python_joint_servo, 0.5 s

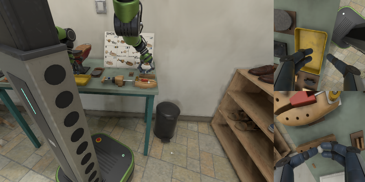R joints -24 14 58 -41 -85 -69, 500 -115 839, 0 -4 -100, -21 98 -4, 6, tips 0 -12 129, 12 11 131, -12 12 131. L joints 10 -42 114 11 -101 20, 148 221 877, 15 8 -98, -85 -50 -17, 36, tips 0 27 145, 12 -25 146, -12 -26 146. Torso joints 812. Base. Camera -292 -503 1265, 72 42 -56, 52 -86 2
right.servo_j([-0.426, 0.247, 1.014, -0.719, -1.482, -1.212])
right.gripper.move(0.006)
right.move_thumb(0.000, -0.012, 0.129)
right.move_index(0.012, 0.011, 0.131)
right.move_middle(-0.012, 0.012, 0.131)
left.servo_j([0.174, -0.726, 1.990, 0.186, -1.754, 0.350])
left.gripper.move(0.036)
left.move_thumb(0.000, 0.027, 0.145)
left.move_index(0.012, -0.025, 0.146)
left.move_middle(-0.012, -0.026, 0.146)
torso.move(0.812)
base.move(0.000, 0.000, 0.000)

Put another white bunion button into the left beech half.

right.servo_j([-0.421, 0.153, 1.194, -0.704, -1.581, -1.228])
right.gripper.move(0.000)
right.move_thumb(0.000, -0.009, 0.127)
right.move_index(0.012, 0.008, 0.129)
right.move_middle(-0.012, 0.009, 0.129)
left.move_index(0.012, -0.026, 0.146)
